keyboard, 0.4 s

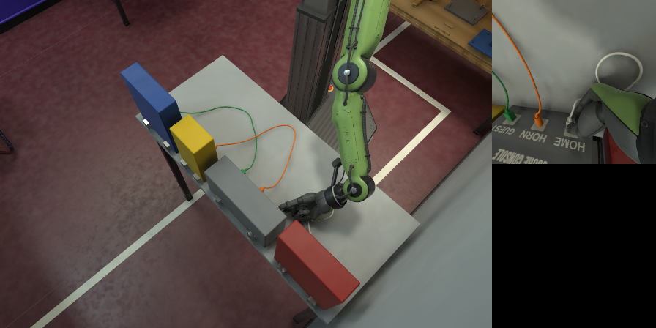R 78 982 334, -99 7 -12, 8 100 -4, 0, tips 15 36 124, 16 59 125, 7 45 63, -10 43 56. Camera 1029, -3 90 44, 100 3 0

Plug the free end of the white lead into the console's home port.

> a5 s5 q1 l1 x1
